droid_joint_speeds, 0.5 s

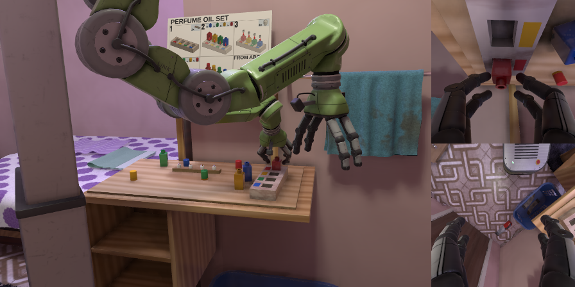R joints 3 -31 77 69 118 149 25, 461 -234 239, 2 0 -100, -1 100 0, 126, tips 18 -74 147, 18 74 147, -18 74 147, -18 -74 147. L joints -7 20 8 60 131 77 124, 677 220 87, 43 38 -82, -67 75 0, 42, tips 18 29 146, 18 -29 147, -18 -28 146, -18 29 147. Torso joints 829. Base. Camera -118 -809 472, 45 86 -24, 88 -48 -4

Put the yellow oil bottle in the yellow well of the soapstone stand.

[0.00, -0.01, 0.01, 0.01, 0.00, 0.00, 0.00, 0.00, 0.000, 0.000, 0.000, 0.000, 0.000, 0.000, 0.000, 0.000, 0.000, 0.000, 0.000, 0.000, 0.00, -0.17, 0.20, 0.26, -0.07, 0.34, -0.26, 0.66, 0.000, 0.000, 0.000, 0.000, 0.000, 0.000, 0.000, 0.000, 0.000, 0.000, 0.000, 0.000, 0.000, 0.009, -0.009, 0.014]
